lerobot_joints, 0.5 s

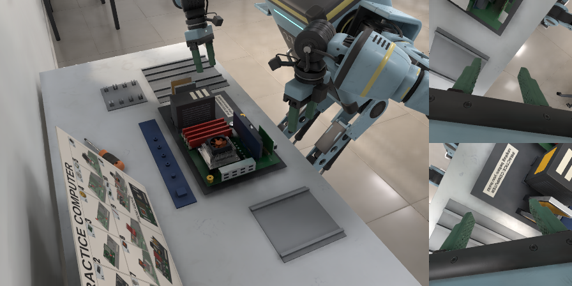R joints 128 43 -91 121 -77 70 -58, 420 -85 129, -4 38 -93, 72 65 23, 88. L joints 139 81 -87 134 107 -103 -15, 345 348 181, 0 0 -100, -94 -35 0, 60. Torso joints 353. Base. Camera 811 910 732, -29 -69 -66, -92 40 -2
{"right_j1.pos": 127.7, "right_j2.pos": 43.1, "right_j3.pos": -90.9, "right_j4.pos": 121.0, "right_j5.pos": -76.5, "right_j6.pos": 69.7, "right_j7.pos": -57.5, "right_grip.pos": 80, "left_j1.pos": 139.2, "left_j2.pos": 80.8, "left_j3.pos": -87.0, "left_j4.pos": 133.8, "left_j5.pos": 107.3, "left_j6.pos": -103.0, "left_j7.pos": -14.6, "left_grip.pos": 54, "t1.pos": 352.6, "forward.pos": 0.0, "left.pos": 0.0, "turn_left.pos": 0.0}

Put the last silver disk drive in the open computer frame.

{"right_j1.pos": 132.7, "right_j2.pos": 37.7, "right_j3.pos": -92.6, "right_j4.pos": 127.3, "right_j5.pos": -81.4, "right_j6.pos": 75.2, "right_j7.pos": -57.2, "right_grip.pos": 80, "left_j1.pos": 138.9, "left_j2.pos": 80.8, "left_j3.pos": -87.2, "left_j4.pos": 133.9, "left_j5.pos": 107.0, "left_j6.pos": -102.7, "left_j7.pos": -14.7, "left_grip.pos": 54, "t1.pos": 354.6, "forward.pos": 0.0, "left.pos": 0.0, "turn_left.pos": 0.0}
